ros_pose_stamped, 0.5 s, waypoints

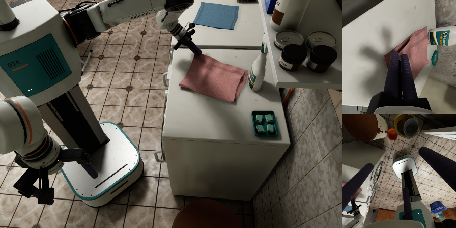R 590 -96 1212, 0 -1 -100, 41 -91 0, 116. L 222 717 904, 63 35 -69, 64 28 72, 9. Camera 951 -16 1789, -48 33 -81, 64 77 -5
right_pose: {position: {x: 0.5905, y: -0.0965, z: 1.2117}, orientation: {x: 0.978, y: 0.209, z: -0.002, w: 0.002}}
right_gripper: {position: 0.1160}
left_pose: {position: {x: 0.2223, y: 0.7166, z: 0.9044}, orientation: {x: 0.493, y: 0.777, z: 0.344, w: 0.187}}
left_gripper: {position: 0.0088}

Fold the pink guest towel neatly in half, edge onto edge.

right_pose: {position: {x: 0.5906, y: -0.0967, z: 1.2116}, orientation: {x: 0.978, y: 0.209, z: -0.002, w: 0.002}}
left_pose: {position: {x: 0.2238, y: 0.7128, z: 0.8922}, orientation: {x: 0.493, y: 0.777, z: 0.345, w: 0.186}}
left_gripper: {position: 0.0062}
